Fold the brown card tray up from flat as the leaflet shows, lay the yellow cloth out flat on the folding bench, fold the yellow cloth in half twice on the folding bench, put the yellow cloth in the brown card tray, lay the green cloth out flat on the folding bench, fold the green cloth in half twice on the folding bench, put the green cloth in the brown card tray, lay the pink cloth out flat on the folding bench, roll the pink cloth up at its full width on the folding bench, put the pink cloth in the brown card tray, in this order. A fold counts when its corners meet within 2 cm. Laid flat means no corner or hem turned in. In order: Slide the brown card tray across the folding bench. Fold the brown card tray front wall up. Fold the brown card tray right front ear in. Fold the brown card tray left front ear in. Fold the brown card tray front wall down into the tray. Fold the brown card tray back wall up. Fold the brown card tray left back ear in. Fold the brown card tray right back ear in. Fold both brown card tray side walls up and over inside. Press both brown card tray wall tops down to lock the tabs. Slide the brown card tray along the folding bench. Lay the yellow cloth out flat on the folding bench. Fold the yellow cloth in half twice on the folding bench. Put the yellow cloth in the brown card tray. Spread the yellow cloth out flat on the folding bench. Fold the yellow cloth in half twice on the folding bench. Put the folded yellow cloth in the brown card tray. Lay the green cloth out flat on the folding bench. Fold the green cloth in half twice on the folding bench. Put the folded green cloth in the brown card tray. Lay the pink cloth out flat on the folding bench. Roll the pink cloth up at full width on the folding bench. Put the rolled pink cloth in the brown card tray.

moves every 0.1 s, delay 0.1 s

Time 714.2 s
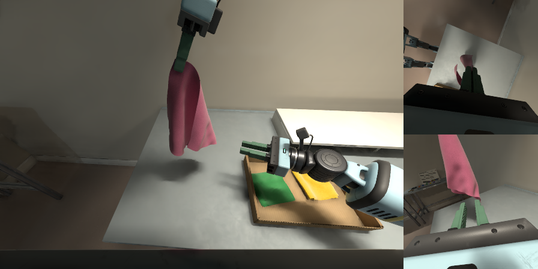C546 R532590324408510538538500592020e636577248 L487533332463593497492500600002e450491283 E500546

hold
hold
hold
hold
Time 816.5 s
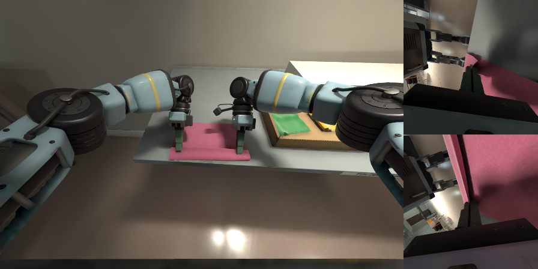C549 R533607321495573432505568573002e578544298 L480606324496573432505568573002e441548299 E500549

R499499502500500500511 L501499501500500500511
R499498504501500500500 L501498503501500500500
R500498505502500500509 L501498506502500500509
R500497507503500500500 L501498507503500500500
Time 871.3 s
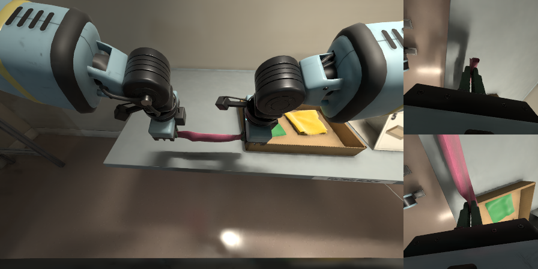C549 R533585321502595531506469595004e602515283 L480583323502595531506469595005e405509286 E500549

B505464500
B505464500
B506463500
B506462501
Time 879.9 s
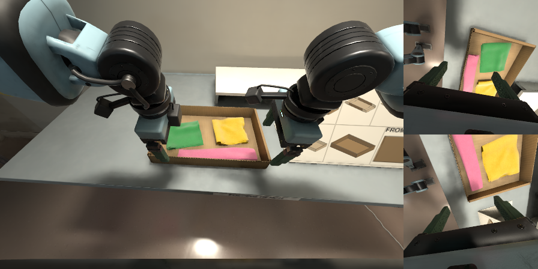C549 R545573306501598519506481598102e617512273 L478574309502598519507481598103e404506283 E500549

R510488480e514507490 L487488479e483502492
R509490481e512509491 L488491480500500500500e482511495
R506494489500500500500e507505495 L492495489e489508497
L497498497500500500500
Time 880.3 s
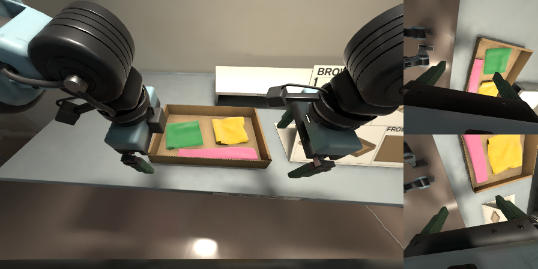C549 R549568298501598521506479598110e623515267 L473569301502598521507479598110e396507279 E500549

hold
hold
hold
hold
R499500499
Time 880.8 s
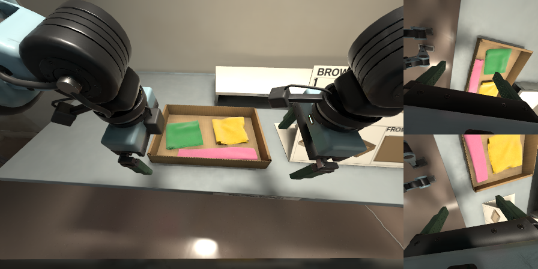C549 R549569298501598521506479598110e624516267 L472569301501598521507479598110e395508279 E500549

hold
hold
hold
hold
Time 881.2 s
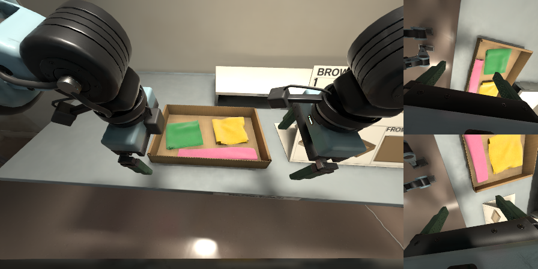C549 R549569298501598521506479598110e623516267 L472569301501598521507479598110e395508279 E500549

hold
hold
hold
hold
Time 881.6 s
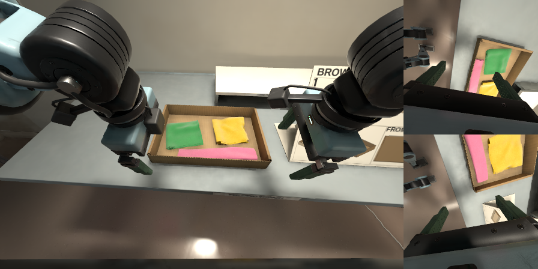C549 R549569298501598521506479598110e623516267 L472569301501598521507479598110e395508279 E500549

hold
hold
hold
hold
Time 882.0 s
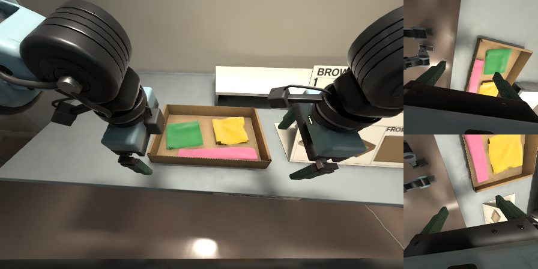C549 R549569298501598521506479598110e623516267 L472569301501598521507479598110e395508279 E500549

done
